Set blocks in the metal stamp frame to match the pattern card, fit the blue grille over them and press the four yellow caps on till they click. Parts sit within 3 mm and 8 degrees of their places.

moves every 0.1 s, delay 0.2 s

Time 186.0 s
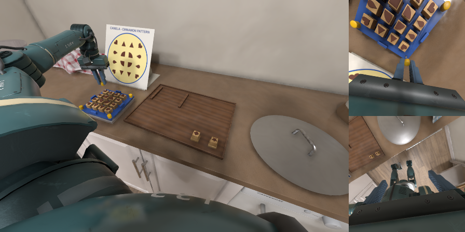C544 R572501268499600500579500439110e588474200 L412591402500600499400500498015e405540328 E537544

hold
L502505499
L503510499501500499500
L501512500
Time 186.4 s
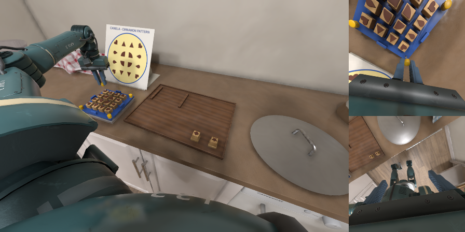C544 R572501268499600500579500439110e588474200 L412592402499600500400499498015e405540328 E537544

L500510500
L500508500
L500506500
L501504500
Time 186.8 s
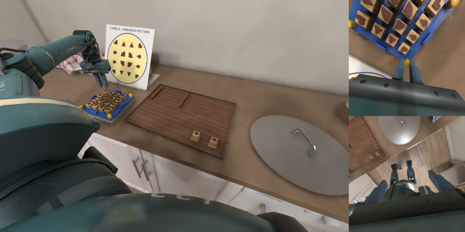C544 R572501268499600500579500439110e588474200 L412597402500600500400500498015e405541327 E537544

L500503500
L500502500
hold
hold
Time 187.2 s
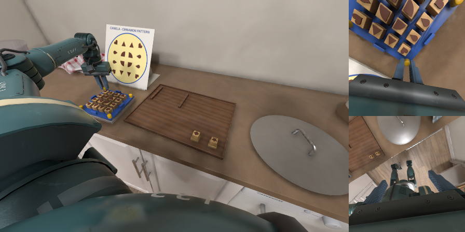C544 R572501268499600500579500439110e588474200 L412599402500600500400500498015e405541327 E537544

L500503500
L500506500
L500507500
L500510500
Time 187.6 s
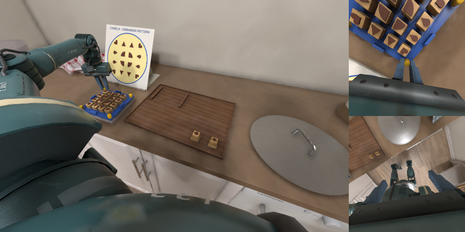C544 R572501268499600500579500439110e588474200 L412599402500600501400500498015e405541327 E537544

L500510500
hold
L500508500
L500506500
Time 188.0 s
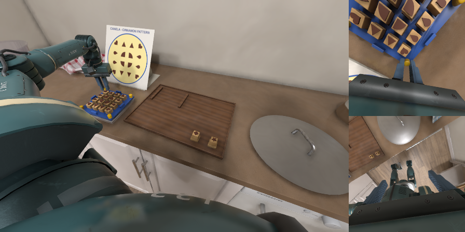C544 R572501268499600500579500439110e588474201 L412600403501600502400501498015e405542328 E537544

hold
hold
L500502500
L500499500
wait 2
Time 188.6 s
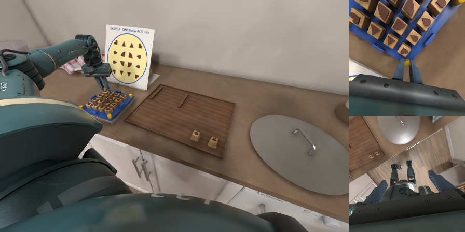C544 R572501268499600500579500439110e588474200 L412600403500600501400500498015e405542327 E537544

hold
L500498500500500501510
L500498500500500501506
hold
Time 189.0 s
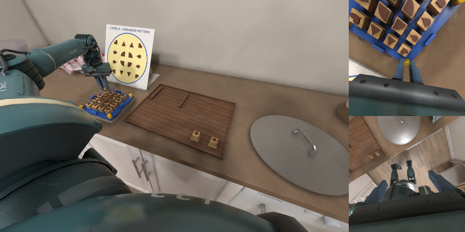C544 R572501268499600500579500439110e588474200 L413600402501600500400501498015e405542327 E537544

L500500500
L500495500
L500484500
L502472495
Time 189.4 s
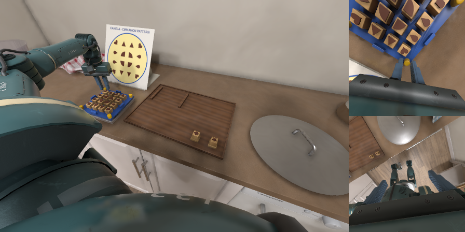C544 R572501268499600500579500439110e588474200 L413599402500600501400500498021e405541327 E537544

L506464486
L510463476500500500539
L513468468
L515472463499500499500
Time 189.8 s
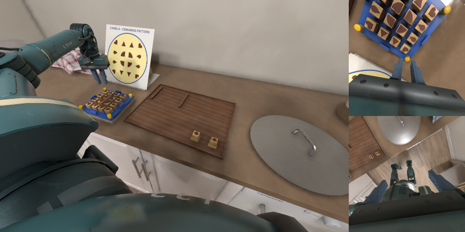C544 R572501268499600500579500439110e588474200 L414588400500600501400500498021e402540325 E537544

L515473461
L514476465e487503484
Re499502501 L512483471e492505488
L509491479
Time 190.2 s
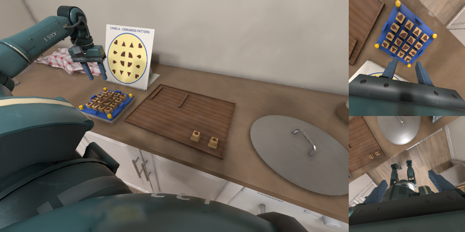C544 R572501268499600500579500439110e588474200 L419575385500600501400500498052e394539315 E537544

L505497488
L503500495
hold
hold
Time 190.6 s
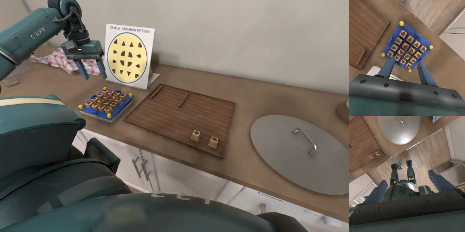C544 R572500268499600500579500439110e588473201 L423569375500600501400500498060e391540311 E537544

L500500500
hold
hold
hold
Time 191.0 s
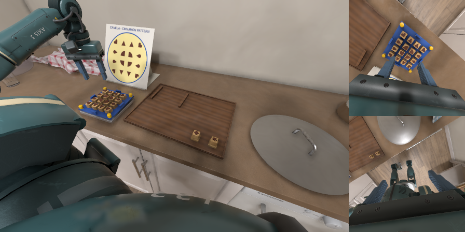C544 R572500268499600500579500439110e588473200 L423569375500600500400500498060e391540311 E537544

hold
hold
hold
hold
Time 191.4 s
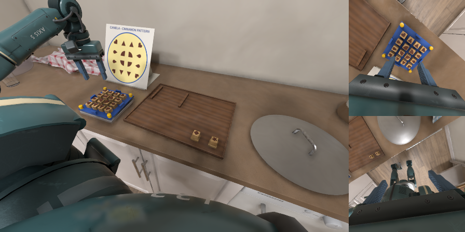C544 R572500268499600500579500439110e588473200 L423569375500600500400500498060e391540311 E537544

done
